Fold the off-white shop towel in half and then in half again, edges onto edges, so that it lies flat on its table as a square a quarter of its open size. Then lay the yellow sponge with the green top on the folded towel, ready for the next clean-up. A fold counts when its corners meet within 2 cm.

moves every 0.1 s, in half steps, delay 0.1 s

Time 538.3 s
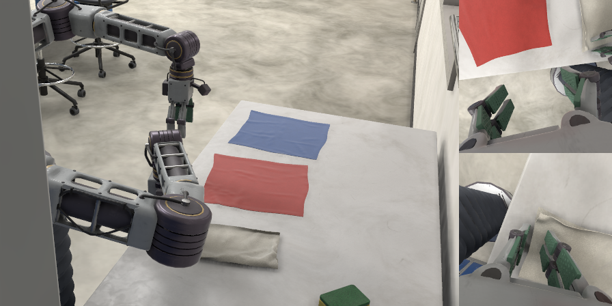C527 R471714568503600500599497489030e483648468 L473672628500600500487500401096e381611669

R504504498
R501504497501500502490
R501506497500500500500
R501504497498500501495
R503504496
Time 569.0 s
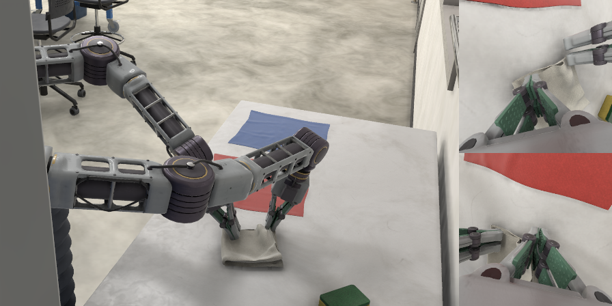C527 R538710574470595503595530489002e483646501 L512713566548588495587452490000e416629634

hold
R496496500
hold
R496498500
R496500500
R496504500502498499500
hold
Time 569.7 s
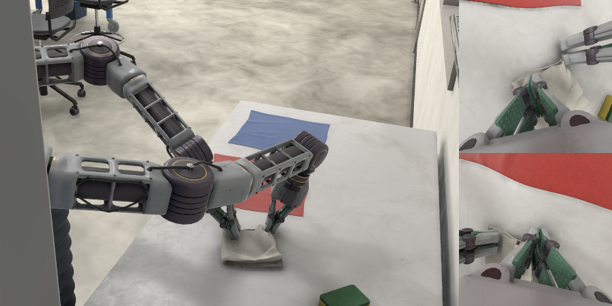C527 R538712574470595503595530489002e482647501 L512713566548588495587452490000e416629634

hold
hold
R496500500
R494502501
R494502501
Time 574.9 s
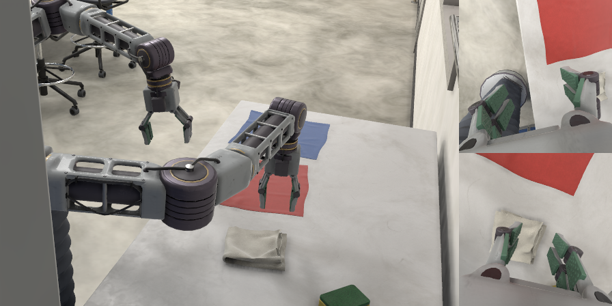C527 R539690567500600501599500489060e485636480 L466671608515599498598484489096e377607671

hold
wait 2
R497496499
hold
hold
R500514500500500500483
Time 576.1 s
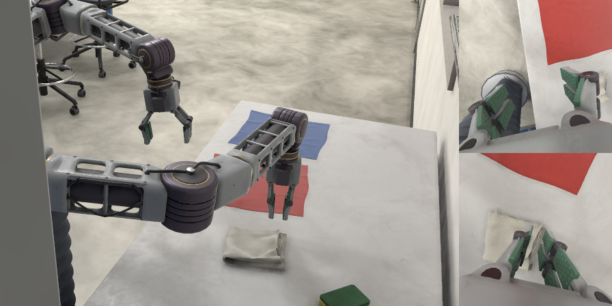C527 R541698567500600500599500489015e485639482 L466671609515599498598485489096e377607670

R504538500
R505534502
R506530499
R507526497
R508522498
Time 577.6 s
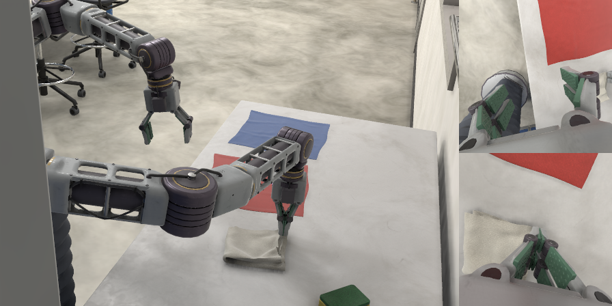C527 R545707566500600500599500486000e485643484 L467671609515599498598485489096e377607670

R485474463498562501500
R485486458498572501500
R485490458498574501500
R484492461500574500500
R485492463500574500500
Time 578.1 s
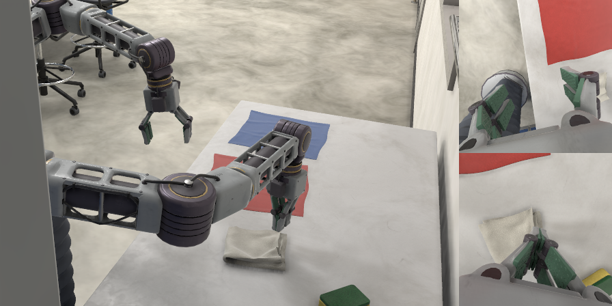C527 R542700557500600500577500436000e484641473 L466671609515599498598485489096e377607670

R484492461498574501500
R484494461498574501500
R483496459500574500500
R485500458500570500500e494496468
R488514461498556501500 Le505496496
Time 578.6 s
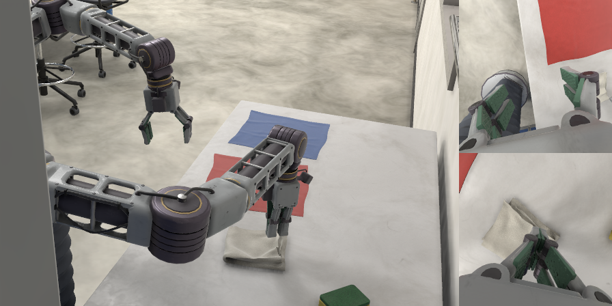C527 R538699548500600500527500404000e482642462 L466671609515599498598485489096e377607670

R490530465498540501500
R494538474500522500500
R498538481
R500534487
R502530490
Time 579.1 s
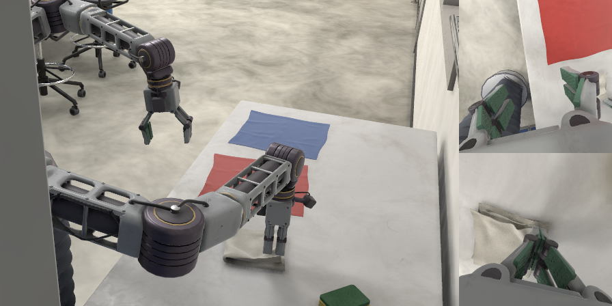C527 R537707539500600500489500401000e480643455 L466671608515599498598485489096e377606670

R499524494
R496518497
hold
R497500499
hold
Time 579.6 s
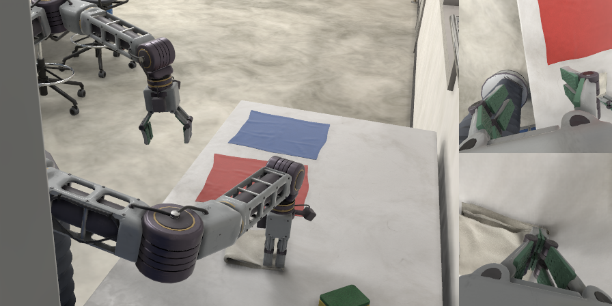C527 R537714537500600500489500401000e480645455 L466671608515599498598485489096e377606670

hold
R498478501
R498456501500500500516
R503440507
R507440510498500501536
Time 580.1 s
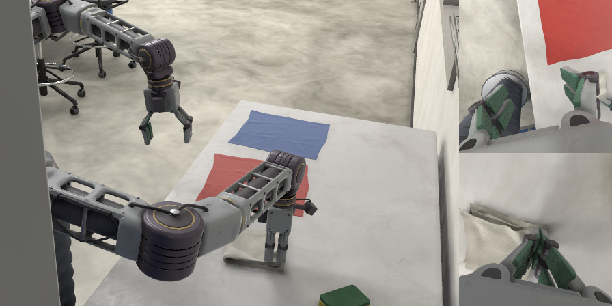C527 R538708537500600500489500401007e480644454 L467671609515599498598485489096e377606670

R509448515
R512456516500500500529
R512464516
R512464516500500500531
R509466515
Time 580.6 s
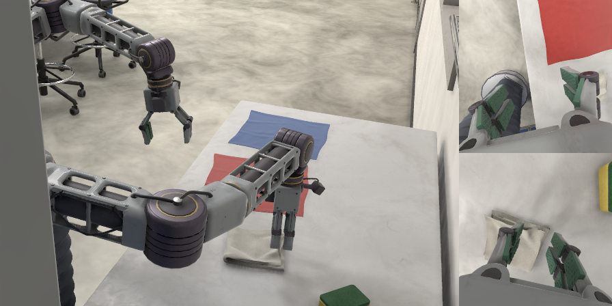C527 R541697541500600500489500401058e481640458 L466671609515599498598485489096e377606670

R509466515500500500531
R511466515
R509470515
R504480509
hold
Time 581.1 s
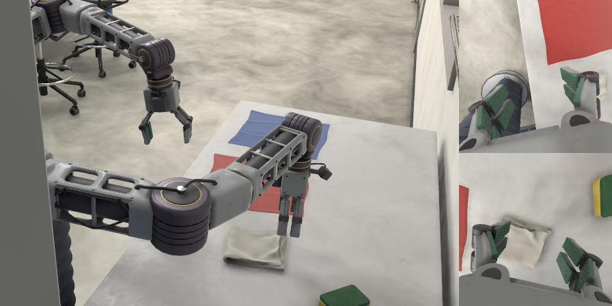C527 R544690545499600500489500401095e483638464 L466671609515599498598485489096e377606670

hold
hold
R501506522497500499484
R504518547496500500466
R504526565496500500500
R506526565495500498460
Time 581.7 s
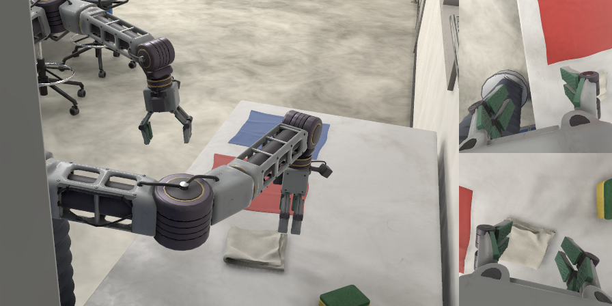C527 R545691549499600499489498401083e484638470 L466671608515599499598485489096e377606670

R506526565495500498477
R506526565495500498478
R504526560495500498500
R503528554496500497488
R503532539497500499500
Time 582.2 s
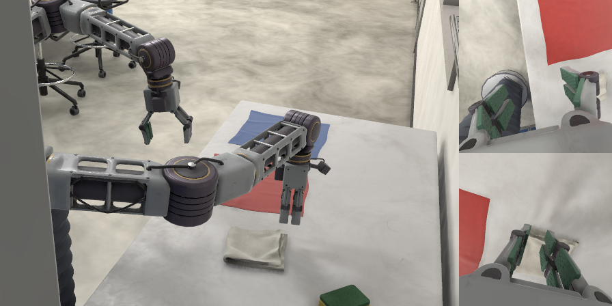C527 R548699566499600493489493401028e485640490 L466671609515599498598485489096e377606670

R501534526
R500536513
R497538504
R497536499
R497528499
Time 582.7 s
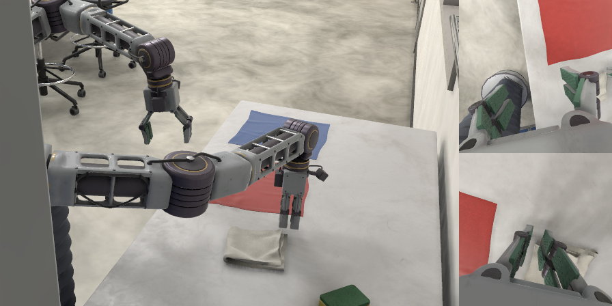C527 R549709573499600492489492401022e483644500 L466671609515599498598485489096e377606670

R497514499
hold
hold
hold
hold
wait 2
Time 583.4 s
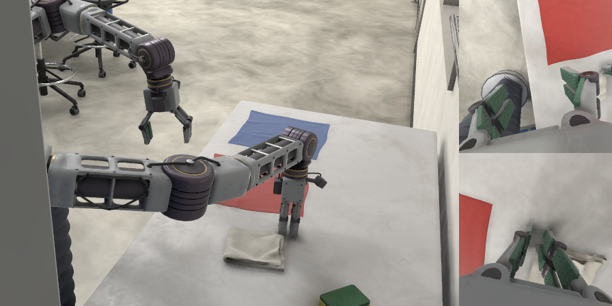C527 R549713573499600492489492401022e483645501 L466671609515599498598485489096e377606670

hold
R496498497
R496500497
R496504497
R496504497
hold
R496504497
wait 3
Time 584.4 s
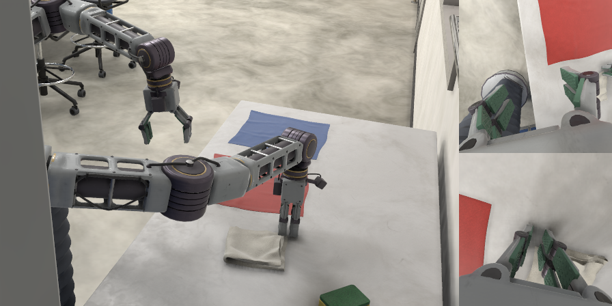C527 R549714573500600492489492401021e483646501 L466671609515599498598485489096e377606670

hold
R497504493500500500493
R496502491
R496502491498500501488
R496502491
R495500494500500500492
R495500494
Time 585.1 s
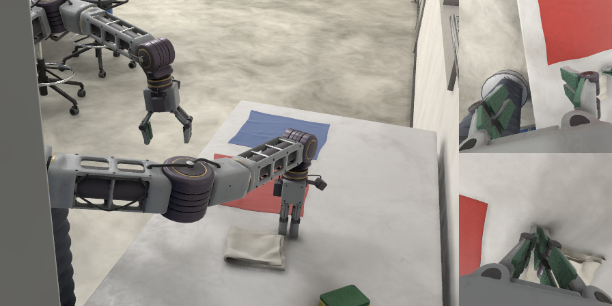C527 R549714572499600492489492401008e483646500 L466671609515599498598485489096e377606670

R496500495
hold
hold
R496494497 L520508486502500495485
R496490497 L545518473501500488466
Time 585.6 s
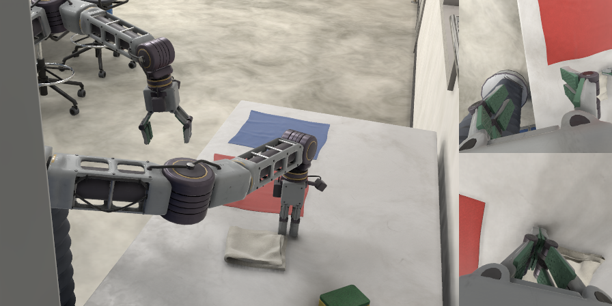C527 R549714571499600492489492401000e483646499 L466671609515599498598485489096e377606670

R498484496 L564528461501500484500
R499482498 L571530458502500481460
R497478499 L573534457503502479476
R495478498500500500510 L573532457503502479472
R494474496500500500508 L574536454503500479500e558518455
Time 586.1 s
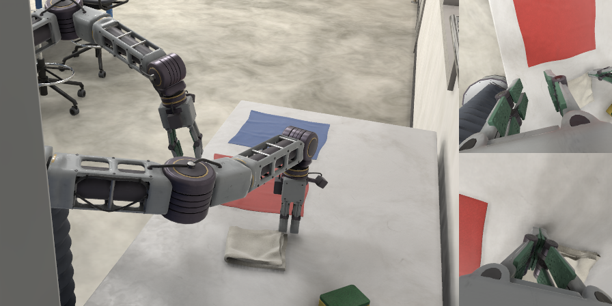C527 R549711571499600492489492401000e483645498 L482679600528596500595473488042e389609663

R491474495502500499520 L575540454501500479477e560520450
R487470491 L571546454500502482500
R482468489504500498530 L566548456502502486494
R478466486504500500500 L552548460502500490500
R477466484504500500540 L541544465499500494495
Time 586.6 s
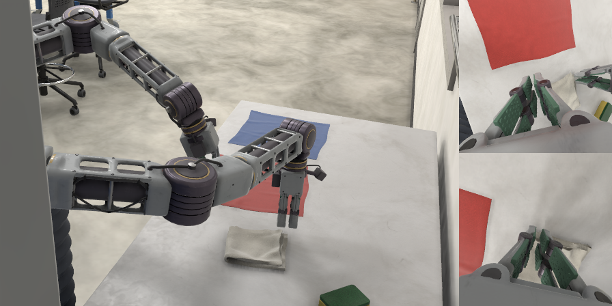C527 R547705569500600494489494401016e485642492 L502690588541591502590459487006e403614651

R477466484504500500528 L533542471
R475468485504500500524 L528542474
R476472487505500502500 L527538477501500497500
R481474487505500502500 L521532479
R488484493 L512516488
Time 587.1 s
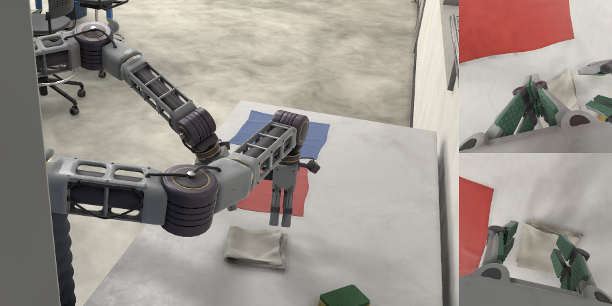C527 R541697565501600499489499401075e485640481 L511702580543590502590458487000e411622641

hold
hold
hold
hold
R497496499
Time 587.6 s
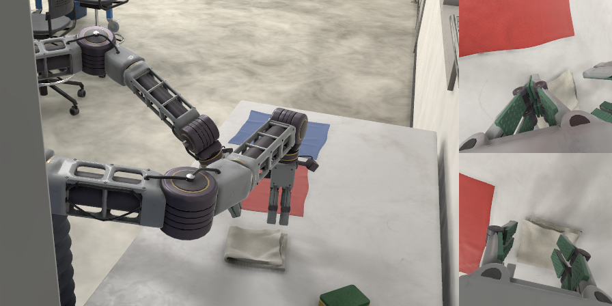C527 R540696564500600500489500401075e485640479 L513704578544590502589457487000e413624639

R495500498499500498481 L497500499
R490510498 L500504500
R486518498500500500463 L501508502
R485520496 L502510504
R485518496502500499472 L502510504
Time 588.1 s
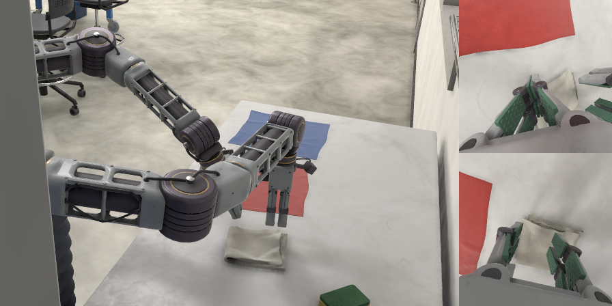C527 R539698564500600499489500401057e485641478 L514705578544590502589457487000e413624639

R486518498 L501510502
R486520498500500500470 L501510502
R487526495 L501512502
R489530496 L501512502
R490534498 L501514502
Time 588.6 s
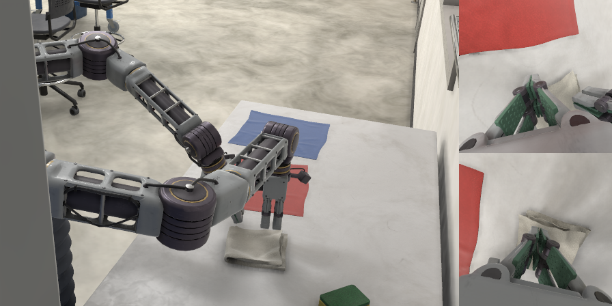C527 R536705563500600500489500401000e484644475 L515709579544590502589457487000e414627638

R493532499 L500512500
R493530499 L500510500
R496520500 L497506499
hold
hold
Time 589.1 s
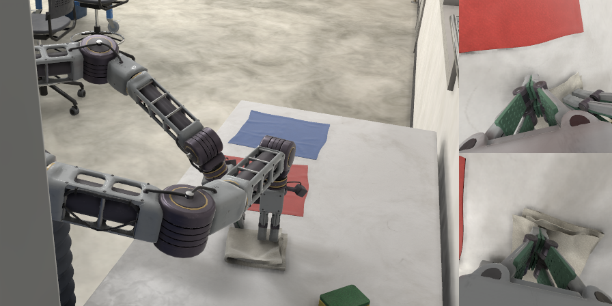C527 R535713562500600500489500401000e484647475 L516713579544590502589457487000e415629637

hold
L498498501
hold
R496498502
hold
hold
R498498501
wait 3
R496500502
L498500501
R498502501
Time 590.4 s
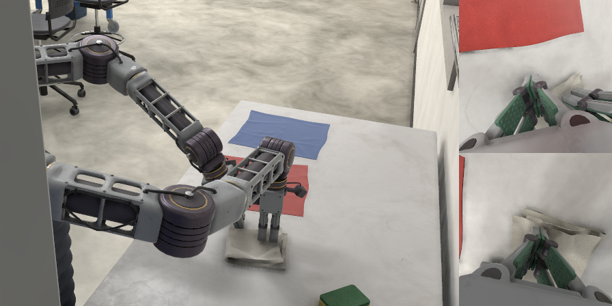C527 R535714563500600500489500401000e484647475 L516713579544590502589457487000e415629637

L498500501
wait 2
L498502501
L498504501
R498500496500502500500
R501502493500504500500 L498504501500500500500
R504502489500506500500
R504500489500508500500
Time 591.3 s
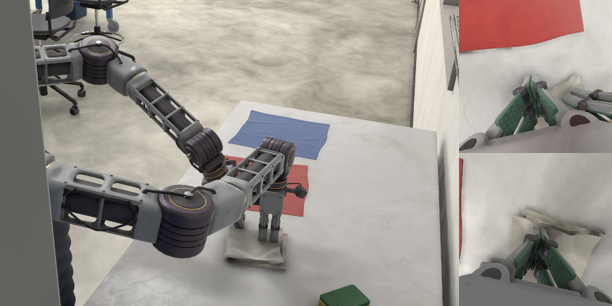C527 R535714562501600500487500401000e484648475 L516713579544590501589457487000e415629636

R505500487500510500500
R505502487498508501500 L496504502
R504502489498508501500
R503500492500506500500
hold
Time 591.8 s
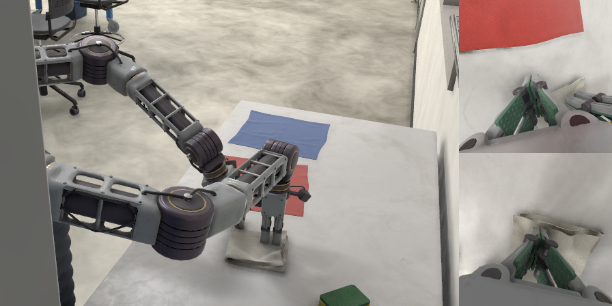C527 R537714559500600500480500402000e484647473 L516713579544590501589456487000e415629637

hold
R499500498
hold
R499498498
R499482498
R498464496
R497446493
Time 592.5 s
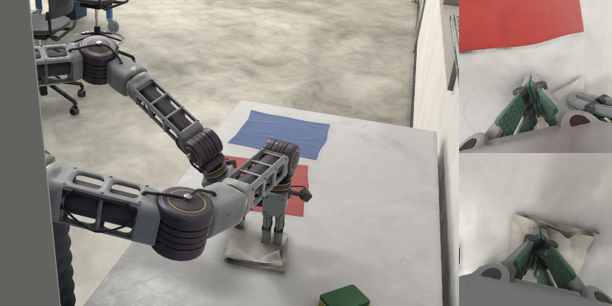C527 R537712558500600500479500402000e483647473 L516713579544590501589456487000e415629637

R495444480
R491460453
R487480431
R488494426
R490502436
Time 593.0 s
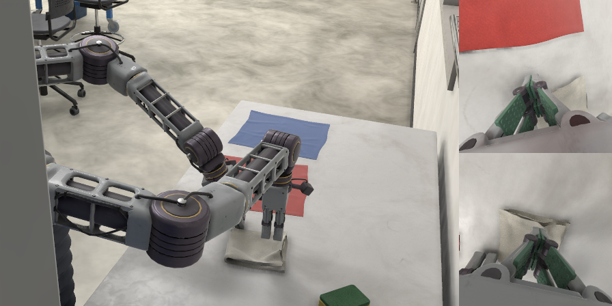C527 R536703547501600501479501402000e482643463 L516713579544590501589456487000e414629637

R491516458
R493528477
R495536494
R497536499
R497532499
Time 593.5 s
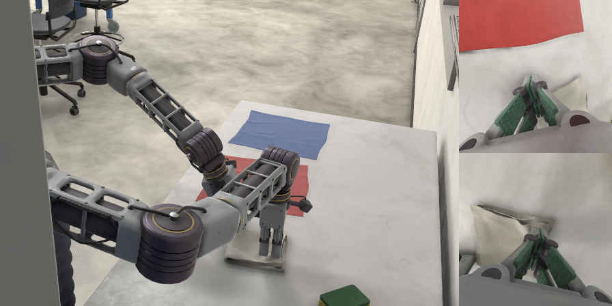C527 R535709539500600500479501402000e479645454 L516713579544590501589456487000e414629637

R497524499
R497512499
R496502502
hold
hold
R496500497500502500500
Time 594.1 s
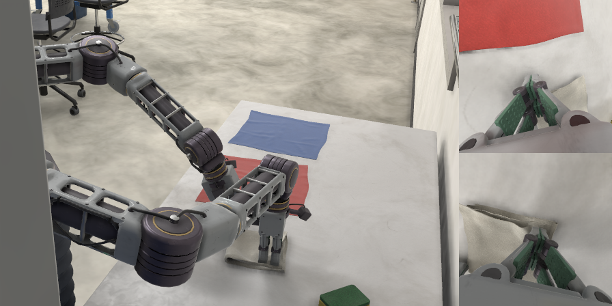C527 R535714539501600500479500402000e479647454 L516713579544590501589456487000e414629637

R497500495500504500500
R497500493498506501500
R498500490498506501500
R497500488500506500500
R496500486500506500500
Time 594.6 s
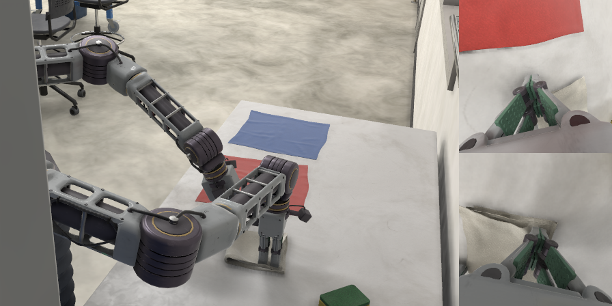C527 R535714538501600500476500403000e479646454 L516713579544590501589456487000e414629637

R497500488
R498500492500504500500
R497500495
hold
hold
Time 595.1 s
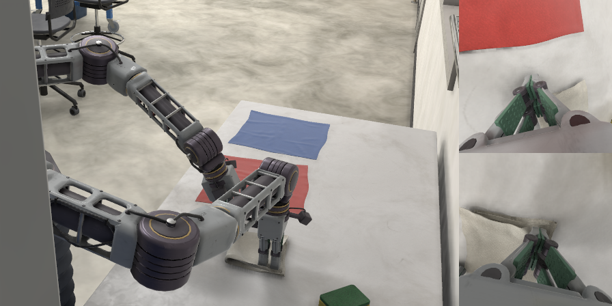C527 R534714536501600501473501404000e478646451 L516713579544590501589456487000e414629637

hold
R498500496
R498500492
R501500488
R501500488
R501500488
R499500489
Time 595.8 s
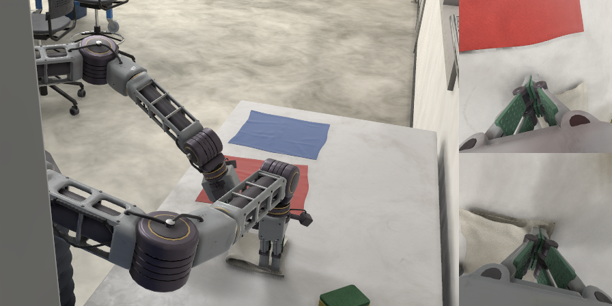C527 R535714534501600501473501404000e478646450 L516713579544590501589456487000e414629637

hold
hold
hold
R497484499 L497498504
R497468499498500501510 L495490504
R501456506498500501509 L493482508
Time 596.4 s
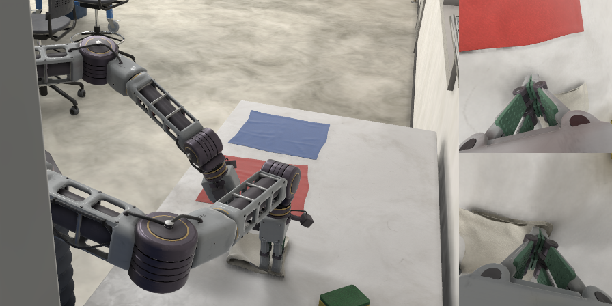C527 R535713533501600500473501404000e477646450 L516713579544590501589457487000e414629637

R502452519500498500525 L487472510
R507456534500496500500 L478466515
R510464544498496501535 L469462519
R511470548498494501500 L468462522
R512472550500494500524 L468464522
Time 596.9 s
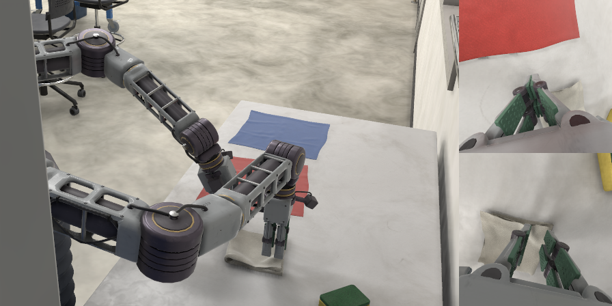C527 R537703539500600500475500403037e480643455 L512707581544590502589456487000e411625642

R511476548500494500500e515490555 L468464522
R511476548500494500523 L466464518
R511476543 L471466518
R508482536500496500500 L475472516
R504486522 L485482509
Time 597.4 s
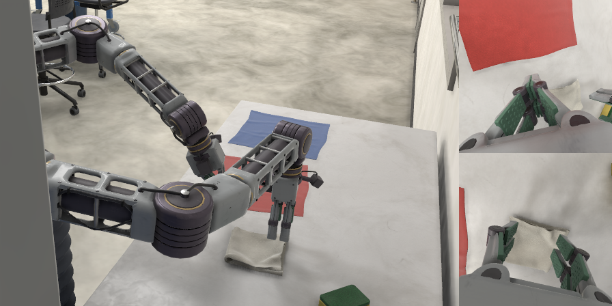C527 R541697551499600499479499402075e484641468 L505698587544590502589456487000e405619650

hold
hold
hold
R512508516499506498483 L477484513499500503513
R527520534501514497463 L456470525497500508532
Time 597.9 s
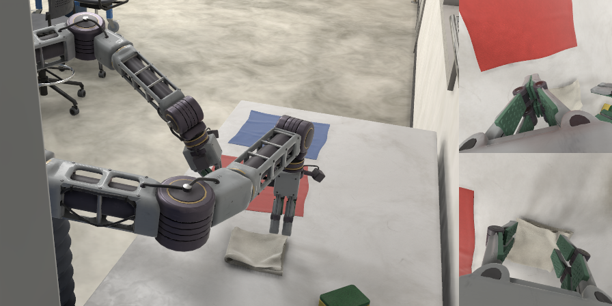C527 R542696554499600499481499402075e484641471 L503696588544590502589457487000e404618651

R534526544501516497500 L439456535497498512500
R536528543501516497462 L430452539497498517540
R530528535501514497500 L426448539498500519524
R523530525501512497500 L426448539498500519527
R510534513 L425448537498500519500
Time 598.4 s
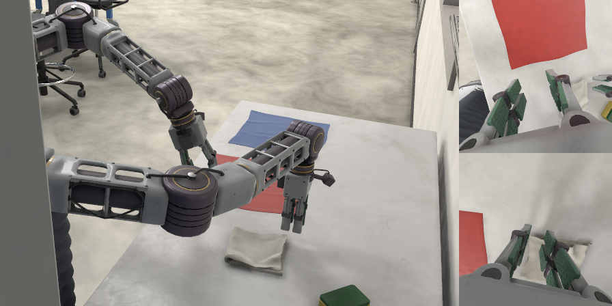C527 R551703563500600500469500405027e485643486 L489687596534594500593466488052e394612661

R503536505 L426448539498500519528
R497534499 L427450538498500519500e454480524
R497528499 L433454536500498518516
R497516499 L447464527500498513500
L464474517498500510500
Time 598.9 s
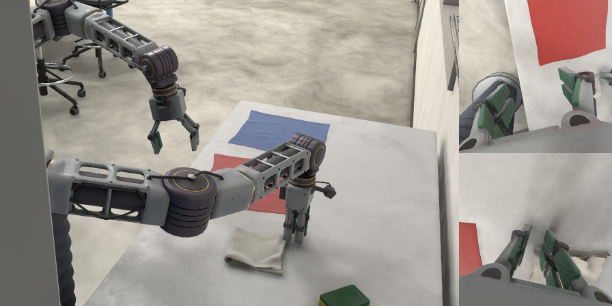C527 R552713565500600500466500406027e484647490 L471674606520598498597480489094e380607669

L480486509
hold
L498498501501500502500
hold
L497498499
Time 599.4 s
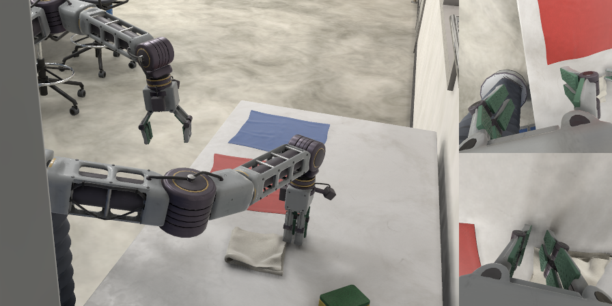C527 R552713565500600500466500406027e484647490 L466671609515599498598484489095e377606670

R497500499
R497502499
hold
hold
R497504499
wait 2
R496502497497500499500
R496504497492500502500
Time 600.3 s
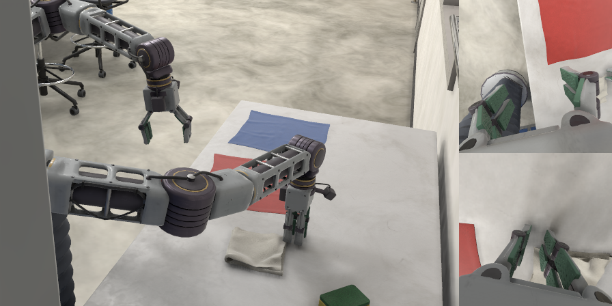C527 R552713565500600500466500406027e484647490 L466671609515599498598485489095e377606670

R496504495488500503493
R495504494488500503500
R495502494492500502489
R497502493494500501500
R495500494497500499494
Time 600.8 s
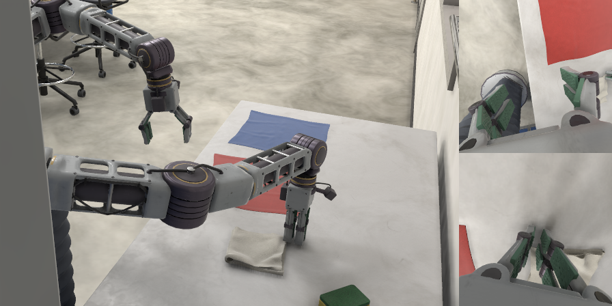C527 R552714564497600492466491406013e483646496 L466671609515599498598485489095e377606670

R495500494
R494500492
R495502494500500500495
hold
R496502497
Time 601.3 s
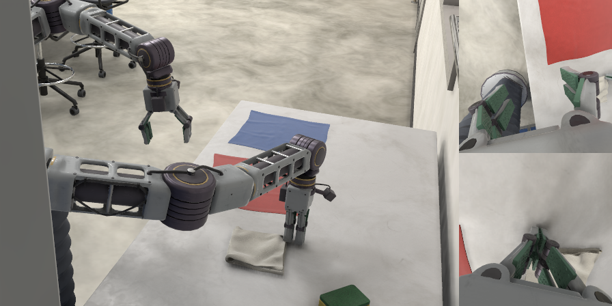C527 R552714563497600491466490406002e484646495 L466671609515599498598485489095e377606670

hold
hold
R496488497496496502500
R496478495492492502500
R496470491488490503500
R492470488485488505500
